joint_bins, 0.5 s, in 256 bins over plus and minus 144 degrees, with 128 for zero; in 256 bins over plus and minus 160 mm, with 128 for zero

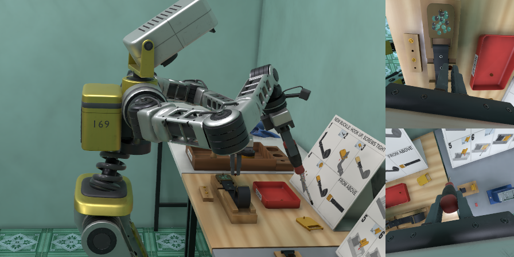R joints 105 63 -81 123 -96 93 -116, 431 -245 1096, 44 -3 -90, -8 -100 -1, 28. L joints 74 45 -84 118 -106 89 152, 387 150 890, 6 0 -100, 98 -18 6, 8. Torso joints 409. Base. Camera -74 -1634 1528, 16 95 -26, 99 -15 6

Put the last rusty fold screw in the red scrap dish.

128 128 128 128 128 128 128 42 131 123 123 122 118 119 93 18 128 128 128 128
